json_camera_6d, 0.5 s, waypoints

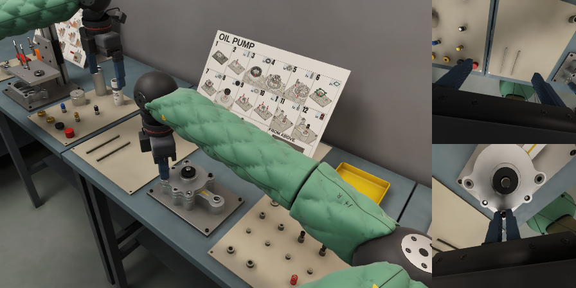R -123 65 783, -2 80 61, 29 59 -76, 9. L -293 -184 891, -3 79 61, 77 41 -49, 110. Base. Camera 1388, 3 -79 -61
{"right": {"position": [-0.123, 0.065, 0.783], "rotation": [0.958, -0.156, 0.242, 0.287, 0.586, -0.758], "gripper": 0.009}, "left": {"position": [-0.293, -0.184, 0.891], "rotation": [0.639, -0.450, 0.623, 0.768, 0.409, -0.492], "gripper": 0.110}, "base": [0.000, 0.000, 0.000]}

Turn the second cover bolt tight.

{"right": {"position": [-0.122, 0.065, 0.782], "rotation": [0.984, 0.126, -0.124, -0.175, 0.591, -0.787], "gripper": 0.007}, "left": {"position": [-0.293, -0.184, 0.891], "rotation": [0.639, -0.457, 0.619, 0.769, 0.405, -0.494], "gripper": 0.110}, "base": [-0.001, 0.000, 0.000]}
